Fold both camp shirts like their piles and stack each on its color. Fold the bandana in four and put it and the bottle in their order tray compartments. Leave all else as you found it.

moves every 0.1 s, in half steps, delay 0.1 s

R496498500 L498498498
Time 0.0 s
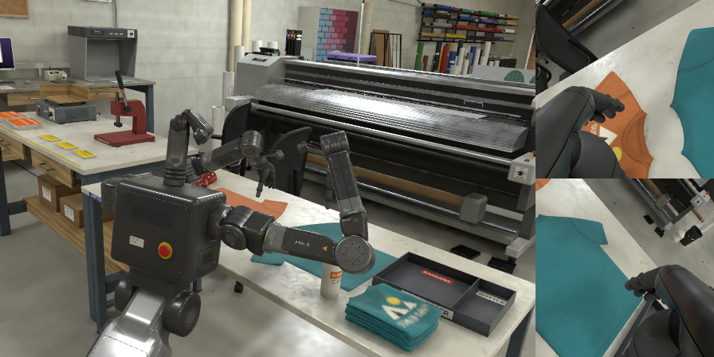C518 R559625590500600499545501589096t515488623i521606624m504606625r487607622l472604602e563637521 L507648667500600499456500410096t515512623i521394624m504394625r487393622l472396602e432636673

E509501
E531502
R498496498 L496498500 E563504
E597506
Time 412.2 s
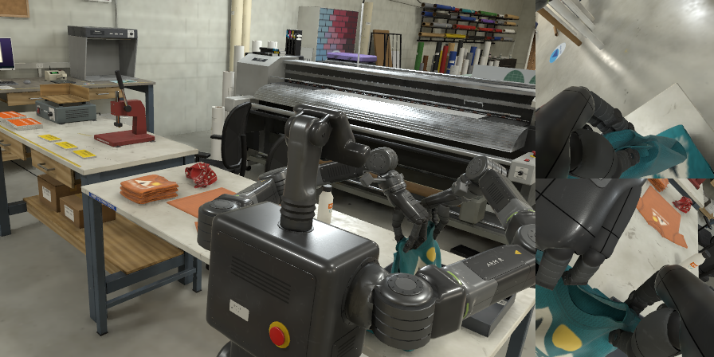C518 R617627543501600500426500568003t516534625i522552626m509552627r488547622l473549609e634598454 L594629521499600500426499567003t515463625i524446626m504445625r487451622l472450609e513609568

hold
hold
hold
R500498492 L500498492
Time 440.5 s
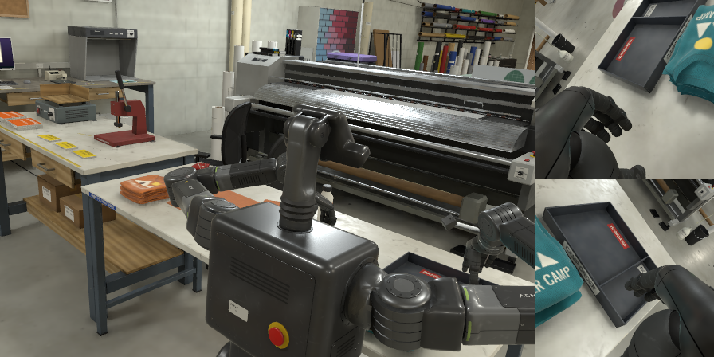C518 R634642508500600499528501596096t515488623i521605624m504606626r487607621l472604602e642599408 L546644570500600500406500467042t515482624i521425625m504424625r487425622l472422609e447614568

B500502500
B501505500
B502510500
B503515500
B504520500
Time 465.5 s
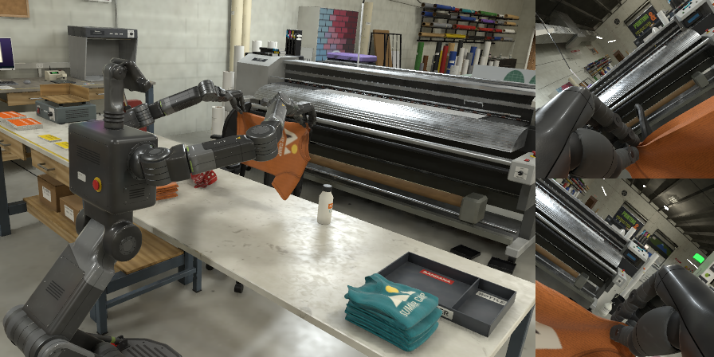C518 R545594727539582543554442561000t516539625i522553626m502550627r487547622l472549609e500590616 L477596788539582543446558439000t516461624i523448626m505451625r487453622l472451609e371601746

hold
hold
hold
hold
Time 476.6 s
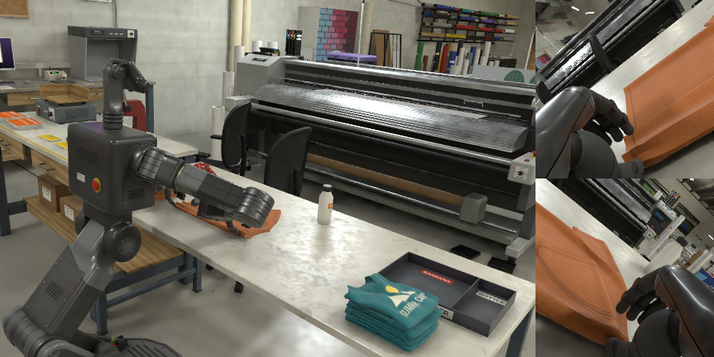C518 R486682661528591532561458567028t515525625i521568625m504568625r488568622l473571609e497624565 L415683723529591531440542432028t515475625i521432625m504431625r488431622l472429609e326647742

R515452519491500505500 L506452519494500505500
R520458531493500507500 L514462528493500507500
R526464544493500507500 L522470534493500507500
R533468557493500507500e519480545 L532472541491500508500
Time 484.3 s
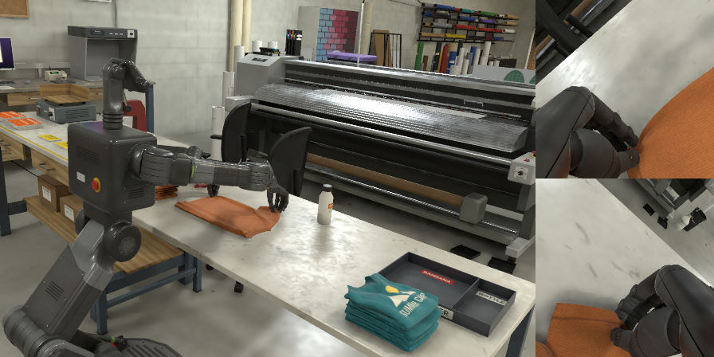C518 R520690726500600499566501575001t514537625i521556626m504552626r488552622l472551609e496624631 L449691762501600499434500425000t514464625i522449626m504449626r488452622l472447609e353638746

Rt501502500i500494500m500494500r500495500 Lt501488496i498507497m501503498
Rt501502499i500493499l500499500 Lt502486496i498508497
Rt501504499m501497499
Rt501511497m501497498 Lt502487496
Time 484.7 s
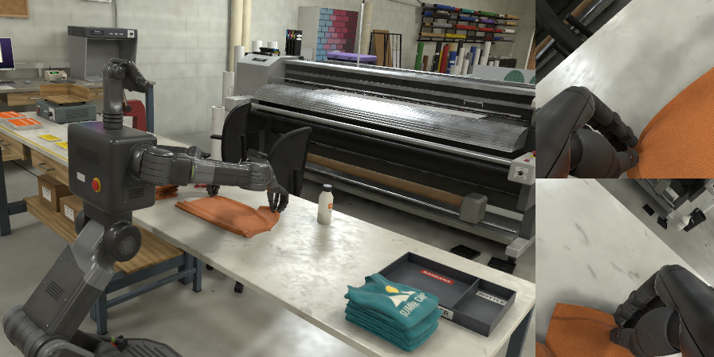C518 R520690727501600499567500575000t515536626i522552626m504549626r488547622l473549609e496624631 L449691762501600499434500425000t514463625i521449626m504449626r488453622l472451609e353638746

Rt501516496i499494498m501496498 Lm500504498
Rt501517495i499493497
hold
Rt502519494i499491497m500494497 L496504498t502484495i499510496
R499500496501500499500t503527489i498486494m501491495 L496502498t503476490i499514494m500507496
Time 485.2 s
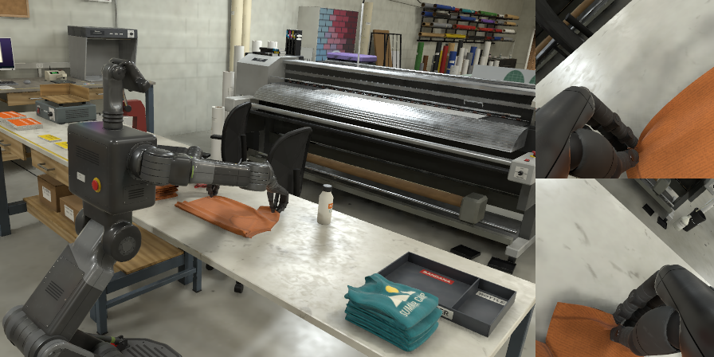C518 R520690726501600499567501575000t515538626i522553626m504549627r488547622l473549609e496624631 L449691762501600499434500425000t514463625i521449626m504449626r488453622l472451609e353638746

R497492494504500499500t504533485i498482492m501490494 L496496498504500499500t504470486i498518492m501509495
R496478493507500496500 L494488497507500496500
R496464493509500495500t504533485m501489494 L492480494507500493500t504471487
R491456490509500492500 L490476495507498493500
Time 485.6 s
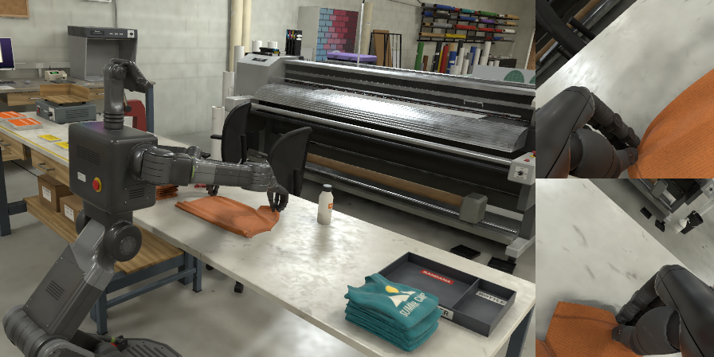C518 R520687726503600502566496575000t513539625i516553626m502549626r488547622l473549609e497622628 L449689762503600502434504425000t514461624i523450626m505449625r488453622l472451609e351638747

R488456487509500492500 L492476494509498492500
R484456482507500493500 L492480494509500492500
R486456478507500493500 L490482492507500493500
R481458476507500493500 L490484492507500493500
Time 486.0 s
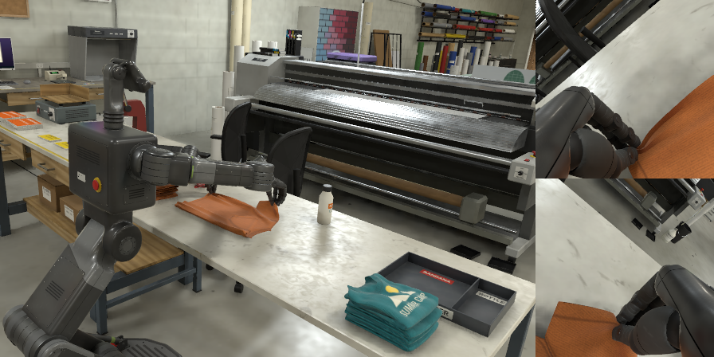C518 R518678723508599508566489574000t513540625i516554626m502549626r488547622l473549609e500620622 L448686762508599508435511425000t514461624i523450626m505449625r488453622l472451609e348638747

R477462475507500493500 L492486491507500493500
R476466473507500493500e512484468 L492488491507500493500
R476468470507500493500 L490488492507500493500
R475474469506500495500 L491490490507500493500
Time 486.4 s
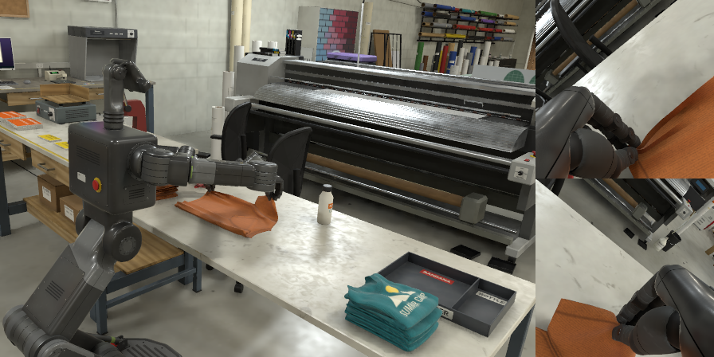C518 R514672718512598513565482573000t513540625i517554626m502549626r488547622l473549609e502617615 L446683760512598513435518426000t514461624i523450626m505449625r488453622l472451609e345639747

R475476469506500495500 L491492490506500495500
R472480469506500495500 L491494490506500495500
R470482467506500495500 L489494491506500495500
R469484466506500495500 L489494491507500493500
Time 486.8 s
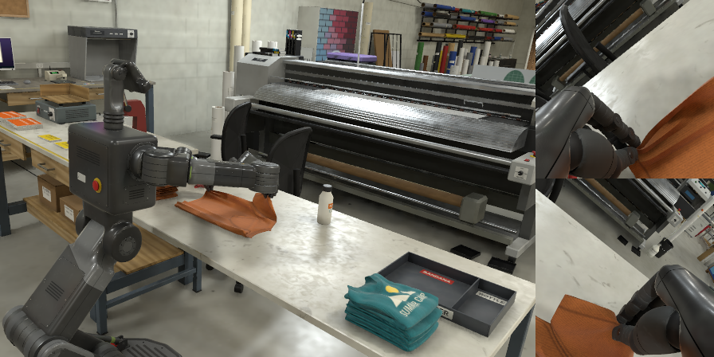C518 R509668713516597517565476573000t513540625i517554626m502549626r488547622l473549609e504617609 L445682759516597517436523427000t514461624i523450626m505449625r488453622l472451609e343640747

R469486466506500495500 L488494489506500495500
R469488466506500495500 L489496488506500495500
R470490467506500495500 L489496488506500495500
R476492473e502496479 L492498491
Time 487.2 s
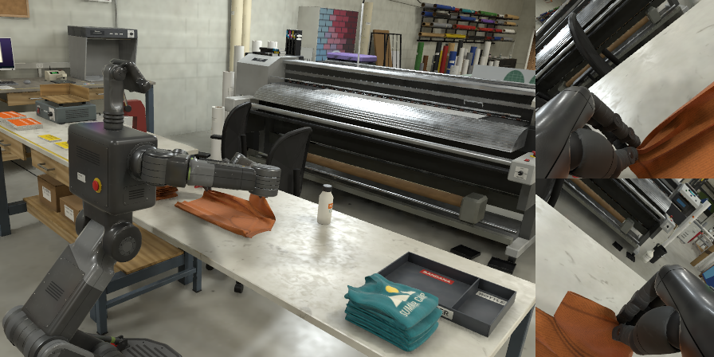C518 R503665706520596521564471571000t513540625i517554626m502549626r488547622l473549609e504618603 L443681757520596521437529428000t514461624i523450626m505449625r488453622l472451609e340641747

R481494479503500497500 L493498493503500497500
R489496488
R495498494
hold
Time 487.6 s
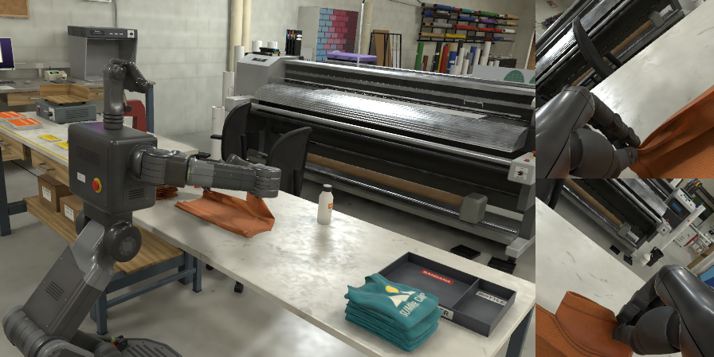C518 R501665704521595523563469571000t513540625i517554626m502549626r488547622l473549609e504617601 L443681756521595522438530428000t514461624i523450626m505449625r488453622l472451609e340642746

hold
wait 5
R495498494 L497498497501500499500
R488498487503500497500 L495498494503500497500e496496501
R480500478504500496500 L492498491506500495500
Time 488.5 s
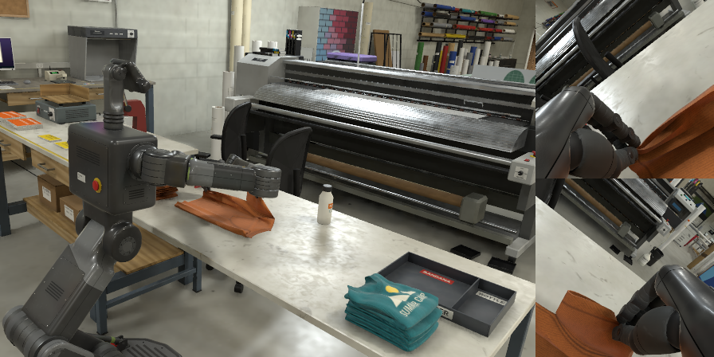C518 R500665703521595523563469571000t513540625i517554626m502549626r488547622l473549609e504617601 L442681756521595523438531428000t514461624i523450626m505449625r488453622l472451609e339642746

R474504472506498495500 L489498488507500493500
R472508469507498493500 L488500487507500493500
R472510466507500493500 L488500487507500493500
R470512467507500493500 L491498487510500493500
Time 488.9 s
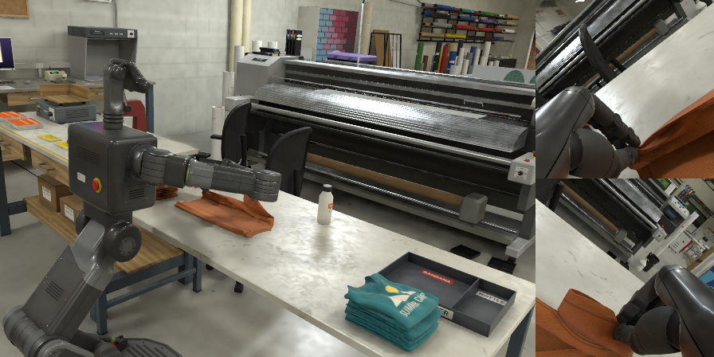C518 R496666697525593528561463570000t513540625i517554626m502550627r488547622l473549609e504620596 L441681754525593527439537430000t514460624i523450626m505449625r488453622l472451609e337643746

R472510469507500493500 L488500487510500493500
R473514473507500493500 L491500487507502493500
R474516475507500493500e496514487 L489502488507502493500
R474520475507500493500e498514489 L489504488507500493500
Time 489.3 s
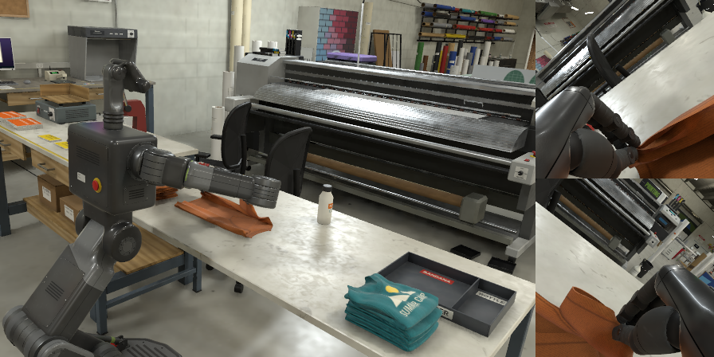C518 R491669692529590532560457568000t513540625i517554626m502550627r488547622l473549609e504624593 L439682752529590532440544433000t514460624i523450626m505449625r488453622l472451609e335645745

R476522473506500495500 L489506488507500493500
R479528473506500495500 L491510490506500495500
R480530478506500495500 L490508492506500495500
R481532479506500495500 L490510492506500495500
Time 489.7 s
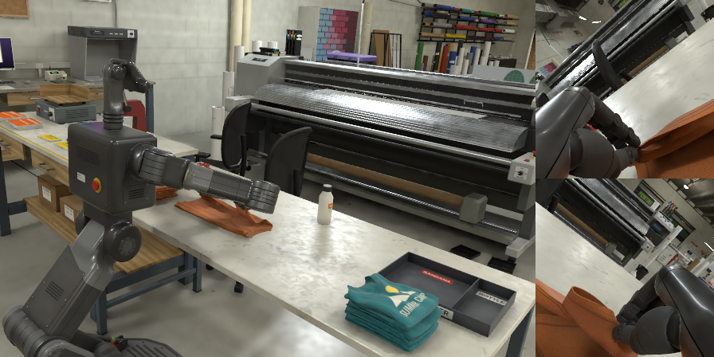C518 R487674688532588536558452566000t513540625i517554626m502550627r488547622l473549609e503628591 L438683750533587536442549435000t514460624i523450626m505449626r488453622l472451609e333647743

R482532484506500495500 L490510492506500495500
R488526487504500496500 L493508493504500496500
R492518491503500497500 L496506496503500497500
R496508496
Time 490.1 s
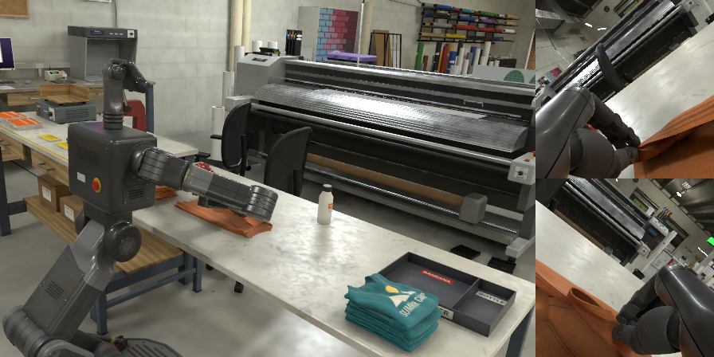C518 R485679685534586539557448564000t513540625i517554626m502550627r488547622l473549609e501632590 L437685749535585539444552436000t514460624i523450626m505449626r488453622l472451609e331649742

L500500500501500499500
hold
hold
R497502497501500499500t505532485m503490494 L496498498
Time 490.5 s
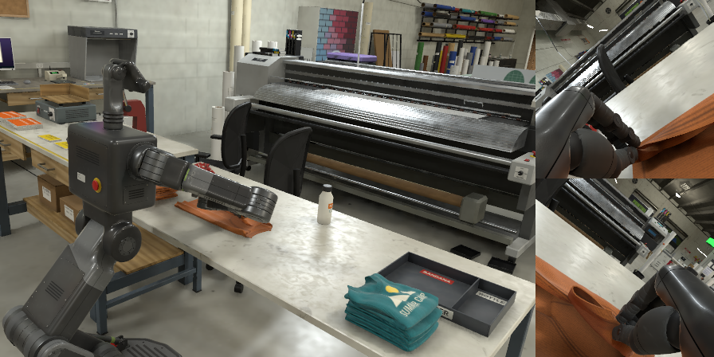C518 R485680685535585539557448564000t513540625i517554626m502550627r488547622l473549609e501633590 L437685749536585539444553437000t514460624i523450626m505449626r488453622l472451609e331649742

R496506496t504521490i503488495m502497496r499506500l499505501 L494500497501500499500t503482492i497509496m499503497r499494501l499495501
R496508496503500497500t502501497i503503499m500509498r499513500l498515501 Lt501500498i499494499m499491499r500489501l498486501
R496506496t500487499i503513499m499513499r499520500l499517501 L496502496t501513501i499483501m499488500r499481500l500480500
R497508494503500497500t500484500i502517500m500517500r500516500l501516500 L496502496500498497500t501516501i499483500m500485500r500486500l501487499
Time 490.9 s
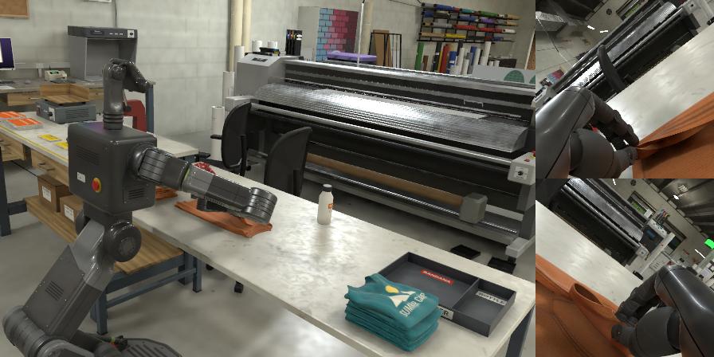C518 R484681684536584540556446563005t515538623i520558625m504558625r487559622l471562610e501634589 L436686749536584540444554437005t515463623i522443625m504441625r487442622l471438610e331650742

R497506494t500485501i501512500r501510500l502507499 L497502494i499487499r501491499l501494499
R499504496t500494500i500504500m500505500l501504499 L499500496t500505500i499496499r501495500l501496499
Rt500499500i500499500
Lr500498500
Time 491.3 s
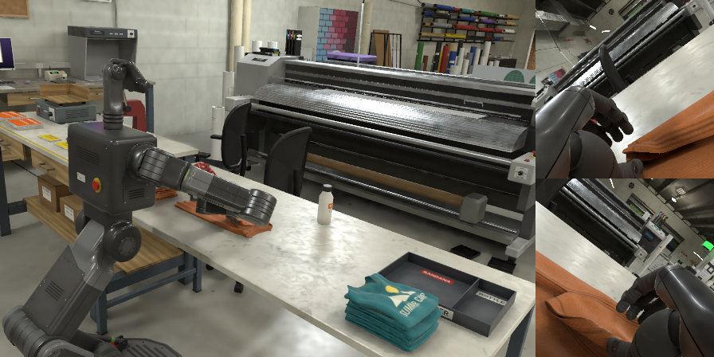C518 R484682684536584541555445563029t515525624i521569626m504569625r488569622l472570609e500635589 L436686748537584540445554436029t515475624i521431625m504431625r488431622l472430609e331650741

Ri500499500l500501500
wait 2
R493498495 L493498495
R488498489 L488498489
R480496483e500500503 L480496481
R476490479499502499500 L476494473e487496501
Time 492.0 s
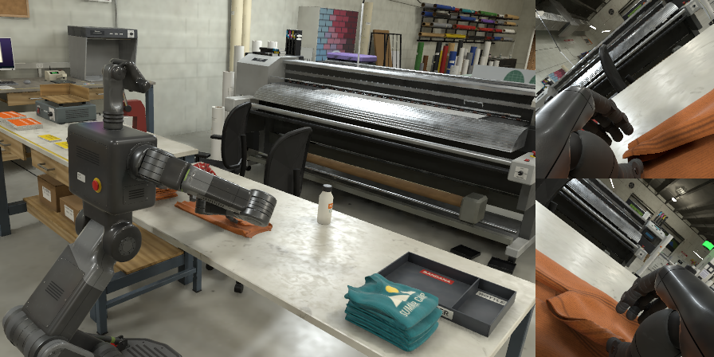C518 R483682683536584541556445563029t515525624i521568626m504569625r488569622l472571609e500635589 L435686747537584540445554436029t515475624i521431625m504431625r488431622l473429609e329651741

R474482477496502501500 L473486470497502503500
R477474478496500504500 L476476473496502504500
R488468484493500507500 L481468479494500508500
R496464493491500508500 L487462482491500508500
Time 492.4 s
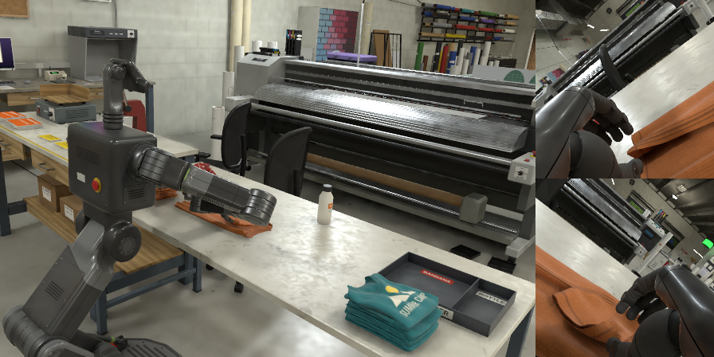C518 R478679678535585539557448564029t515525624i521568626m504569625r488569622l472571609e501633588 L430683742536585538444552436029t515475624i521431625m504431625r488431622l473429609e327649742

R504462499490500509500 L494458487490500509500
R508462500490500509500 L496458490490500509500
R514462501490500509500 L498454491490500509500
R514462501491500508500 L499452493491500508500
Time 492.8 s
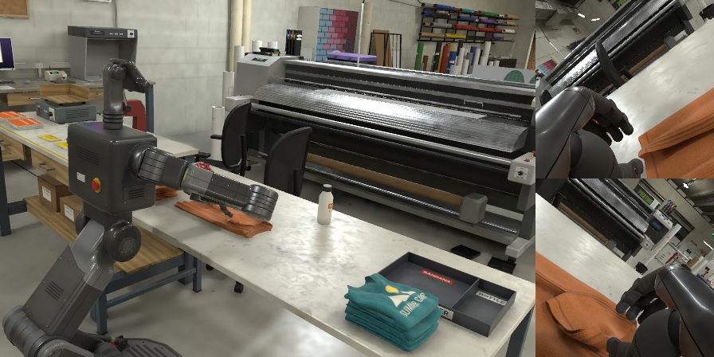C518 R479672678530590533560455567028t515525624i521568626m504569625r488569622l472571609e502628587 L428676739530589533441545433029t515475624i521432625m504431625r488431622l473429609e329645744

R513468499493500507500 L499458496493500507500e515476513
R510476499496500504500 L500470497494500505500e514480512
R504486499497500503500 L500484500e508488506
hold
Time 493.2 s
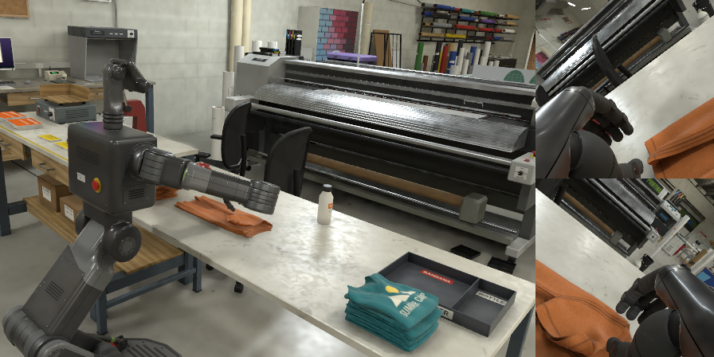C518 R481667678526592529561461569028t515525624i521568626m504569625r488569622l472571609e503624585 L428669738526592528439539431029t515475624i521432625m504431625r488431622l473429609e331642746

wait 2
L499498499
hold
R499500501
hold
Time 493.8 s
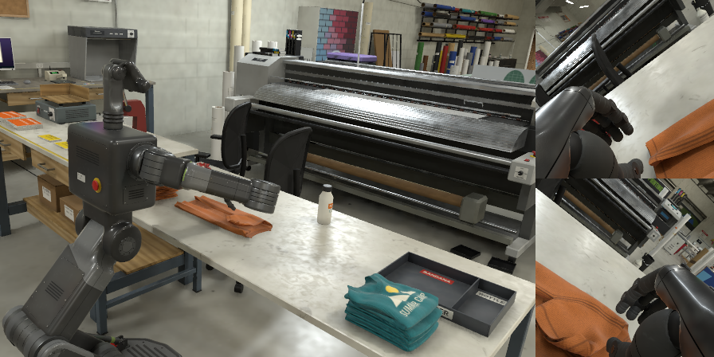C518 R481667678526592528561461569028t515525624i521568626m504569625r488569622l472571609e503624585 L428669738526592528439539431029t515475624i521432625m504431625r488431622l473429609e331642746

hold
R500498500
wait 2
R500500503497500503500
R500502508493500507500
R501506513487500512500
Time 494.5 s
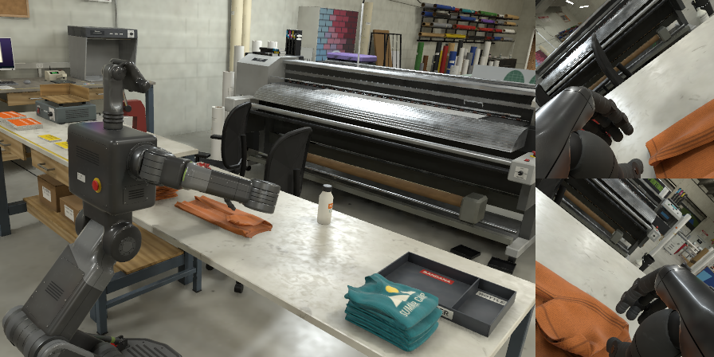C518 R481667678525593527562463569028t515525624i521568626m504569625r488569622l472571609e503623586 L428669738526592528439539431029t515475624i521432625m504431625r488431622l473429609e331642746

R501510516482500516500e506482524
R501514518481500517500
R498518518479500519500
R498522518478500520500
